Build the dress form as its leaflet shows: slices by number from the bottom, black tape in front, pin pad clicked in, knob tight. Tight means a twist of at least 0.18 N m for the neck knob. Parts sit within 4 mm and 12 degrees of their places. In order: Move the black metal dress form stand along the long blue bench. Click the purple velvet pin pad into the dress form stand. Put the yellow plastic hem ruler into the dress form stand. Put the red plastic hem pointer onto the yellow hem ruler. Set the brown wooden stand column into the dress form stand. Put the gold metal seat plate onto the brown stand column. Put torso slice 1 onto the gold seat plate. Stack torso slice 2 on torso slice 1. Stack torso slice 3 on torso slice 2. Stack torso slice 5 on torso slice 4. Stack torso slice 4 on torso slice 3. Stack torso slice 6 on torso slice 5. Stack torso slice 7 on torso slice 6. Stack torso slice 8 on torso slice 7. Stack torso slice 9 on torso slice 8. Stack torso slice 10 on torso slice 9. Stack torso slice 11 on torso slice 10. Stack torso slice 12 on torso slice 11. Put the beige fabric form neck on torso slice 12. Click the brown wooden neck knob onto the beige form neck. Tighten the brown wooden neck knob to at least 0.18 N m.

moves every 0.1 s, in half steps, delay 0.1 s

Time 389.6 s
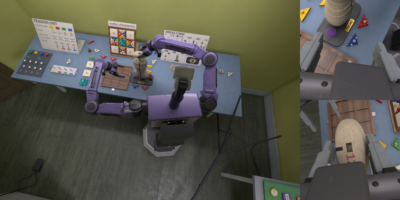C569 R476735436430570512516500599057e592697397 L443772420569571513518500402088e402741330

hold
R500514500
R500528498498502500500
R500538498
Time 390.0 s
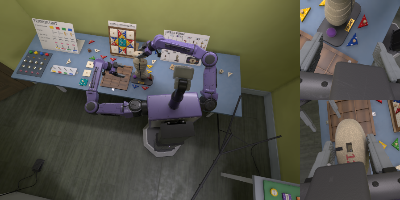C569 R476736436430571511516500599057e592697397 L443772420569571513518500402088e402741330

R500536498
R502526498
hold
hold
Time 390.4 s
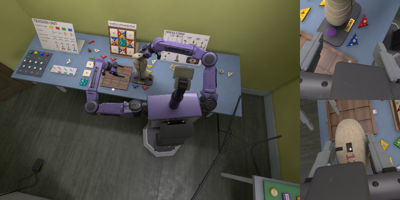C569 R476741436430570511517501599057e592698398 L443772420569571513518500402088e402741330

hold
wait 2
R500522500
R500544502
R500560500
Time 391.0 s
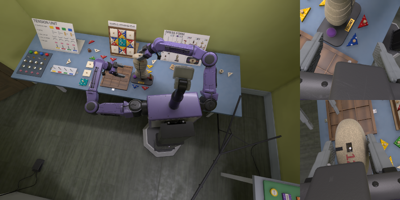C569 R476741436430571511517501599057e592698398 L443772420569571513518500402088e402741330

R500560500
R500550500
R500540500
R500524500
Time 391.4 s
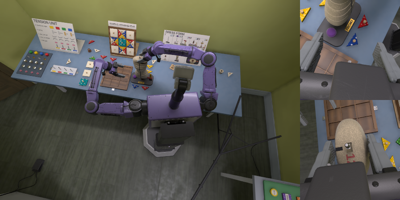C569 R476750436430570511517501599057e592700399 L443772420569571513518500402088e402741330

hold
hold
hold
hold
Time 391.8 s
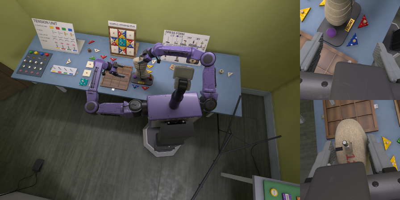C569 R476754436430571511517501599057e591701400 L443772420569571513518500402088e402741330

R500500498500500500520
hold
hold
hold
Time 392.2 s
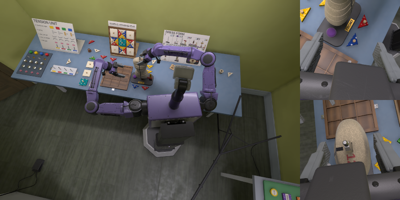C569 R476754436430571511517501599077e591701400 L443772420569571513518500402088e402741330

R506496499
R532482495e532492497
R561464491500500500485e563482489
R597454487e596476479
R624458487500502498500e615478472
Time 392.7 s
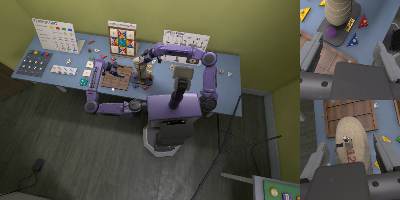C569 R479752436430571512517501599073e595700399 L443772420569571513518500402088e402741330

R641484492499506494500e623486469
R646516499497510492500e620498467
R647540505494512491500
R647552507494512491500
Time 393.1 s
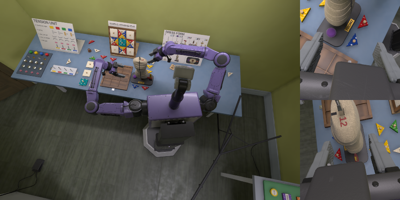C569 R499748435431572513520500598062e613697395 L443772420569571513518500402088e402741330

R650556509494512489500
R652558509494512489500
R650558509494512489500
R649556507494514491500e599538451
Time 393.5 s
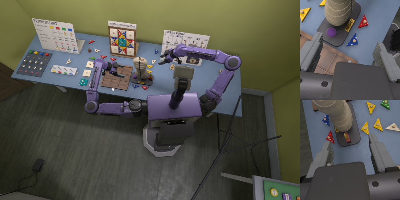C569 R521756436436575516526502597062e629699389 L443772420569571513518500402088e402741330

R647556507494514491500e596544447
R649556507494514491500e592550444
R650558509494514489500e586556443
R650558509494512489500
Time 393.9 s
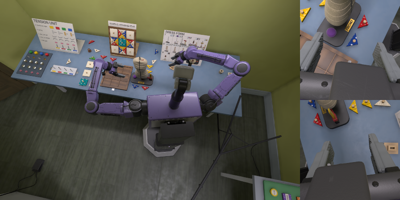C569 R541763438440578518532503595062e645705382 L443772420569571513518500402088e402741330

R650558509494512489500
R648558509494512489500
R648558509494514489500
R649556507494514489500
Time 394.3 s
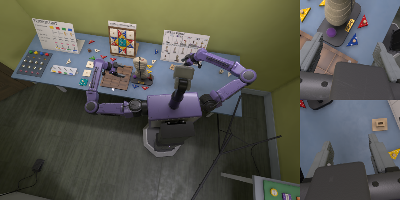C569 R566772440445581520539504592062e657715372 L443772420569571513518500402088e402741330

R649556507494514489500
R652558509494514491500
R650560509494514491500
R652560509494514489500
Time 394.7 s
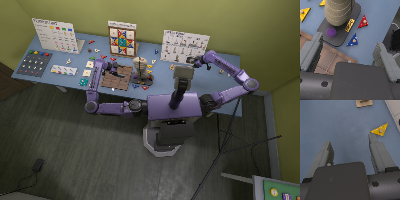C569 R586779441450584522545504589062e665727362 L443772420569571513518500402088e402741330

R650560509494514489500
R652558509494514489500
R652560509494514489500
R654560508494514489500
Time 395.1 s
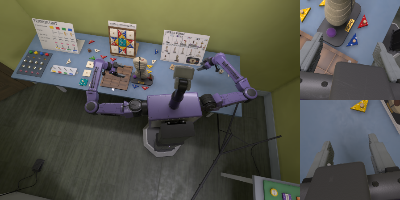C569 R611789443456587523553504585062e669743354 L443772420569571513518500402088e402741330

R654560510494514489500
R654558510494514489500
R654556510496514489500
R654556510496514489500
